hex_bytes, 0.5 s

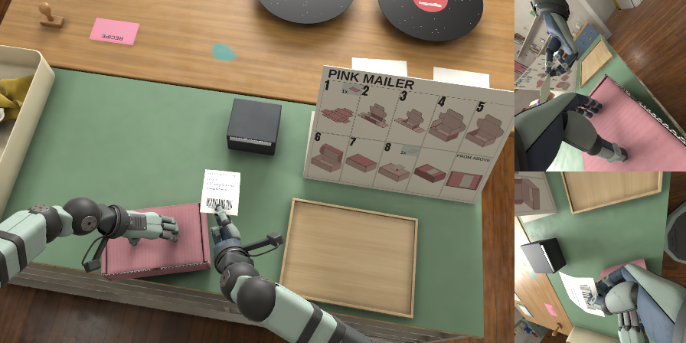R -70 926 298, -35 7 94, 2 100 -6, 0, tips 13 32 105, 20 42 105, 5 41 106, -8 36 48. L -219 1019 264, 1 100 1, -99 1 -14, 75, tips 13 5 104, 18 -83 105, 5 -82 105, -10 -83 102. Base. Camera 1100, 1 92 38, 100 -1 0

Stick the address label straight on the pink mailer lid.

800800800800800800FFF8008008008008008008008008008008008006EF8068008008008001118008008008008008007F07F180E800800800800800800
